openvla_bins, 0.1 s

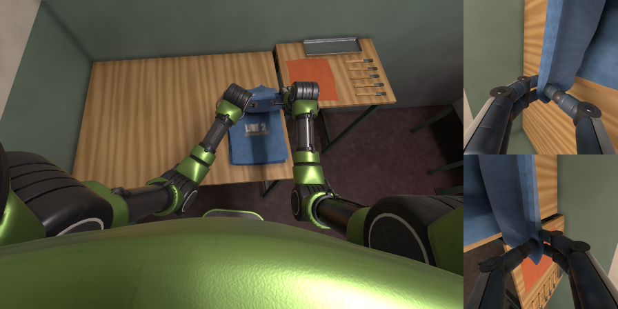R 221 -256 904, -7 -53 84, -6 -84 -53, 0, tips 0 -11 144, 12 4 148, -12 5 147. L 6 -237 897, -7 -53 85, 5 84 53, 0, tips 0 12 145, 12 -5 148, -12 -6 147. Base. Camera 980, 0 -35 -94

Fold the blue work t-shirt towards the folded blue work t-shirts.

128 131 129 128 128 128 0 128 128 128 128 128 128 128 128 128 128 132 129 128 128 128 0 128 128 128 128 128 128 128 128 128 128 128 128
